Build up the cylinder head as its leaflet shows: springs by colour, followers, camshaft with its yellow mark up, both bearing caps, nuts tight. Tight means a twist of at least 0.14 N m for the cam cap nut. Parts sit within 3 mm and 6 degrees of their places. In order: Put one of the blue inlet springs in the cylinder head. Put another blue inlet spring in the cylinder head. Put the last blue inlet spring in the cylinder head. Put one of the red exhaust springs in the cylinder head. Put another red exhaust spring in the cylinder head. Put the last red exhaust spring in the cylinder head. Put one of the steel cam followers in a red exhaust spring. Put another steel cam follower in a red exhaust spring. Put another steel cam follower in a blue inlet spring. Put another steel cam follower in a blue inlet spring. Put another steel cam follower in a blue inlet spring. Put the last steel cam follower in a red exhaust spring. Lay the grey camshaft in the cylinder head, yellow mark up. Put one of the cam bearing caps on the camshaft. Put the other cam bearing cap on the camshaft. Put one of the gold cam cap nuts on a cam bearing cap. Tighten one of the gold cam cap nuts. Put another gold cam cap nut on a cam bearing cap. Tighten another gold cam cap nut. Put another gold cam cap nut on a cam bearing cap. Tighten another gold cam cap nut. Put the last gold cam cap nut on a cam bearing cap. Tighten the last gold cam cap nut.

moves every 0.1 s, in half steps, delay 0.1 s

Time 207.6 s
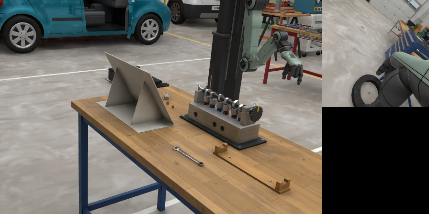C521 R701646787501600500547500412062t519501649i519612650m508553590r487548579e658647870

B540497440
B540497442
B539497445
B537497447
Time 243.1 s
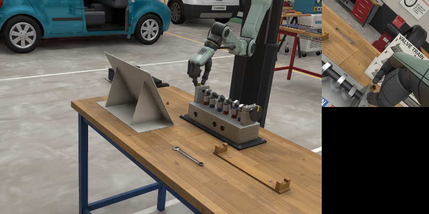C521 R554627678500600501428501431013t520533648i520578650m508553590r487549580e621598767

R501500498499430497500
R499500497499430497500
R498500499499428497500
R500500500499426497500
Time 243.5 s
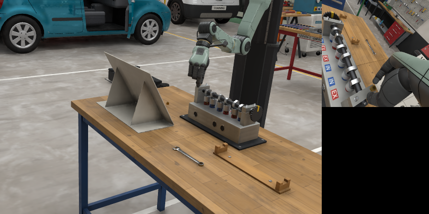C521 R553627678500600501473501404013t520533648i520578650m508553590r487549580e613596767

R500498500499424497500
R501498498499422497500
R501498498501422498500
R500498500501426498500
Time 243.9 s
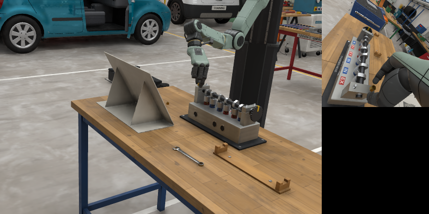C521 R554627677499600500530501405013t520533648i520578650m508553590r487549580e602588762

R500498500501432498500
R502498501501438498500
R502498501501444498500
R500498500500450500500
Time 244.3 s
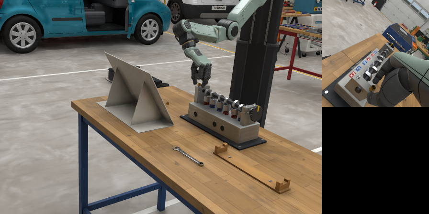C521 R554627677499600500574500433013t520533648i520578650m508553590r487549580e591573753

R500498500502460501500
R500498500502472501500
hold
R502498501500498500500
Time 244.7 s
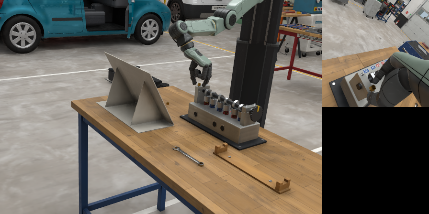C521 R554627677499600500591501459013t520533648i520578650m508553590r487549580e586559745

hold
hold
R501502498t500501501i501497500
Rt500503501i501495500
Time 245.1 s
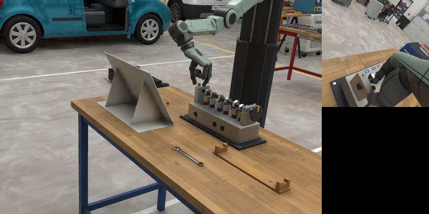C521 R554626677499600500591501459013t520533648i520578650m508553590r487549580e586559745

Rt500504500i501495500
R500500500t500506500i500495500
Rt500505500i500495500
Rt499504500i500495500
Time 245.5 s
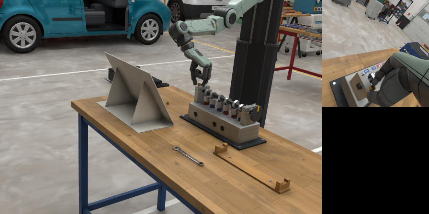C521 R554627677499600500591501459006t520537649i521573650m508553590r487549580e586558744

R500500500500508500500t500505500i501495500
R500500500500520500500t500502499i500498499
R499502502500530500500t501510497i502491497m500500498r500500498
R499502502500540500500t502518494i503483493m500499496r500500496
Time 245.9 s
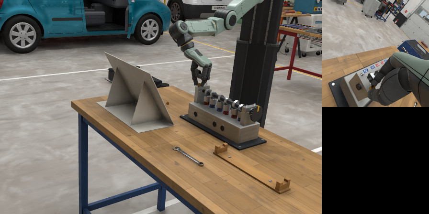C521 R554627677499600500588501453002t519540649i522569651m508553590r487549580e587562746

R500500500500548500500t503523492i504478491
R500500500500552500500m500500496r500500497
R499500502498552499500m500500496r500500497
R499500502498552499500t505522492i503479491m500500496r500500497
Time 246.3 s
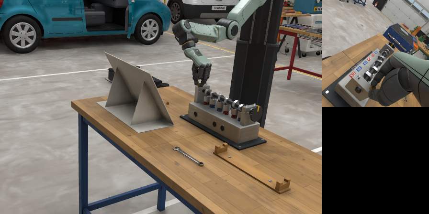C521 R554627677500600501567501426000t518542648i523568650m508552585r487549575e593576754

R500498500500554500500m500500496r500500497
R500498500500554500500m500500496r500501497
R502498501499552502500
R502498501499552502500t506522492m500501497r500501497
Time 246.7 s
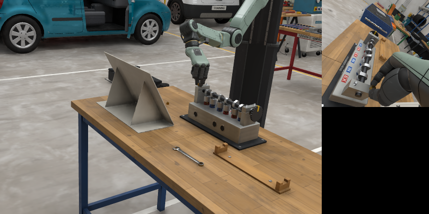C521 R553627677501600501532500405000t518542648i523568650m508552580r487549571e601587762

R502498501500554500500
R502498501500554500500
R502498501501552503500m500501499r499502499
R502498501501552503500
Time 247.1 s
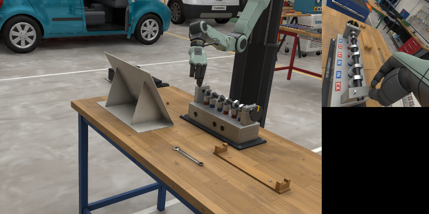C521 R553627678501600500491500400000t518542648i523568650m508553577r487550569e609594767

R502498501500552500500
R502498501500554500500
R502498501502554501500
R502498501502552501500
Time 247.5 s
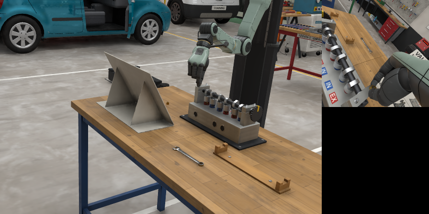C521 R553627678501600500452500412000t519542648i523568650m508554576r486552568e617598768

R502498501501552503500t507522492r500500499
R503498499501554503500
R504498499502554501500
R504498499502552501500
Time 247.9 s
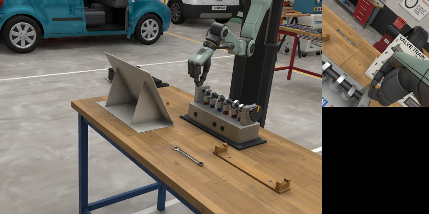C521 R553627679501600499421500439000t519542648i523568650m508554576r486552567e621599767

R503498499502552501500
R503496497502554501500
R503496497502554501500
R503498497503552499500
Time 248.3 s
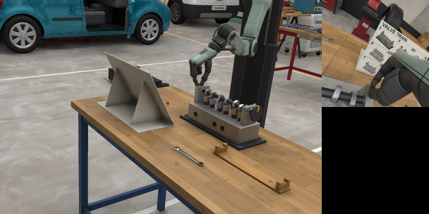C521 R553627679500600499403500475000t520542648i523568650m508554576r486552567e623596761

R503498497503552499500
R503496497502552501500
R503496497502548501500
R501496496503544499500
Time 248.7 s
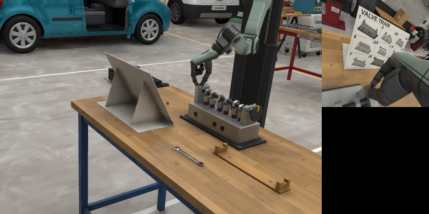C521 R554627679500600499401500515000t520542648i523568650m508554576r486552567e622591753

R501496496503534499500
R501496496503524499500
R501496496500512500500
hold
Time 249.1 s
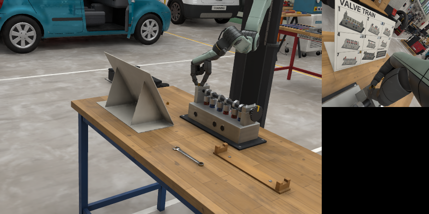C521 R554627679500600499409500541000t520542648i523568650m508554576r486552567e620586746

hold
Rt505517495i501484494
Rt502506498i500494498
R501496498t500499500i501500500
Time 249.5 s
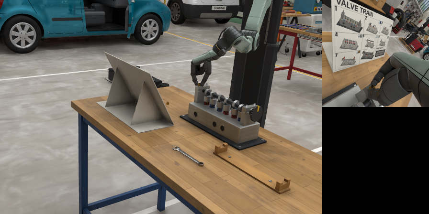C521 R554627679500600499409500542000t520542648i522568650m508554576r486552567e620586746

Ri501500500
Ri501500500
R503500499503500499500t500499500i500500499
Rt500497500i500502500
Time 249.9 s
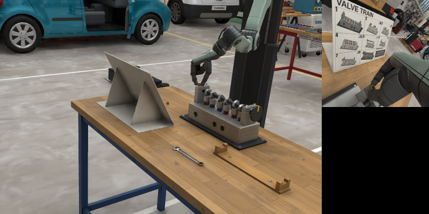C521 R554626679500600499409500542003t520540649i523570651m508554576r486552567e620585746

R500500500t500493500i499507499m500499504r500498504
Ri498509499m500500507r501497507
Ri498506500m500500507r501497508
Rm500500504r500499507
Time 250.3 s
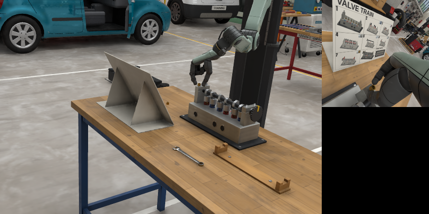C521 R554626679500600500409500542011t520535649i522577649m508553580r486550571e620585745

Rm499500503r500500505
Ri500499500m499500503r500500503
Rr500500502
Rm500500503
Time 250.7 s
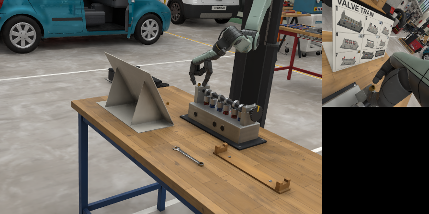C521 R554626679500600500409500542014t520533649i521580650m508553585r487549578e620585745

hold
Rm500500502
R500500500500498500500m500499502
R500500500500486500500
R500500500500472500500
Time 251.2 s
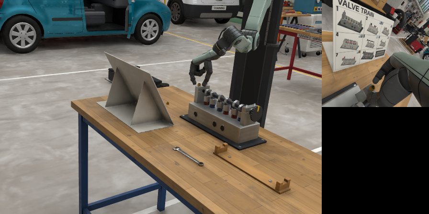C521 R554626679500600500409500540013t520533649i521579650m508552589r487549579e620585745

R500500500498456499500
R500500500498442499500
R499500502500432500500
R499500502500426500500
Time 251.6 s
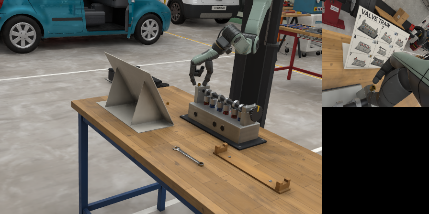C521 R554627679501600500400501504013t520533649i521579650m508552590r487549579e622591753

R500502500498426499500
R498502499498426499500
R498500499498428499500
R500500500498430499500
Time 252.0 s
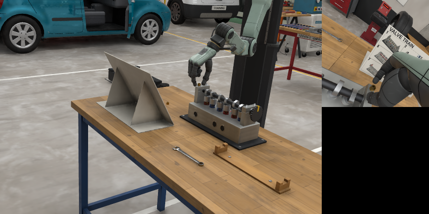C521 R553627678501600501413501450013t520533649i521579650m508552590r487549579e622597763

R501500498498430499500
R499500497498430499500
R498500499498430499500
R498500499498430499500
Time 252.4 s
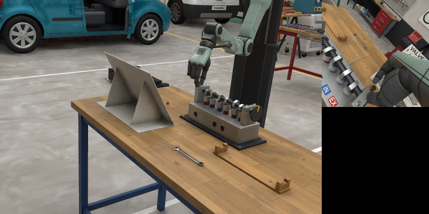C521 R553627678500600501451501413013t520533649i521579650m508552590r487549579e618598768

R500500500499428497500
R500500500499426497500
R500500500501424498500
R501500498501422498500
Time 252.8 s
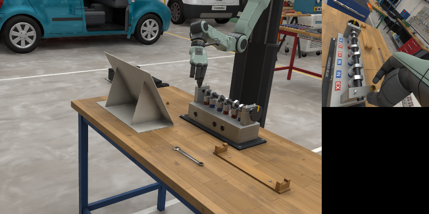C521 R553627678499600500504501400013t520533649i521579650m508552590r487549579e609593766

R499500497501422498500
R500498500501426498500
R500498500501430498500
R500498500501436498500
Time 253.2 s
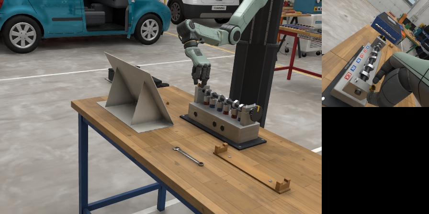C521 R553627677499600500558501419013t520533649i521579650m508552590r487549579e597582758

R503496499501444498500
R502498501501452498500
R502500501503458499500
R502498501502466501500
